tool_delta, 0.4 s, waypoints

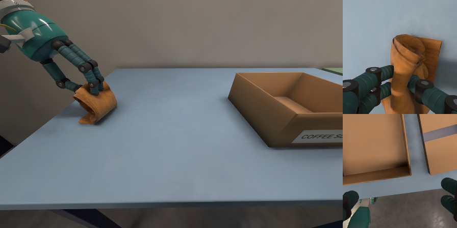R 368 -2 155, -1 100 0, 100 0 -9, 100, tips 0 -59 146, 12 57 147, -12 58 147. L -195 119 256, 46 89 -1, -89 46 2, 11, tips 0 16 147, 12 -12 148, -12 -13 148. Base. Head 9 37. Camera 190, 0 61 80, 100 0 0

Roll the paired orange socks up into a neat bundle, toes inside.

R500500500499500501501t500500500i500500500m500500500 L501538508530494491489t500499498i500499498m500500498 B500500500
